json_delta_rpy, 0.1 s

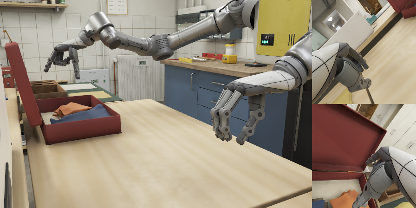R 795 -388 179, 24 -1 -97, 86 -47 22, 74, tips 9 -10 133, 16 112 134, 7 47 80, -11 44 71. L 533 312 123, 34 2 -94, -93 18 -33, 26, tips 15 -30 134, 25 -72 135, 6 -72 135, -11 -72 132. Base. Camera 867 746 311, -36 -90 -23, -93 37 -1

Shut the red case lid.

{"right": {"position": {"x": 0.7, "y": 1.3, "z": 8.0}, "rotation": {"roll": -0.6, "pitch": -1.0, "yaw": 2.7}}}
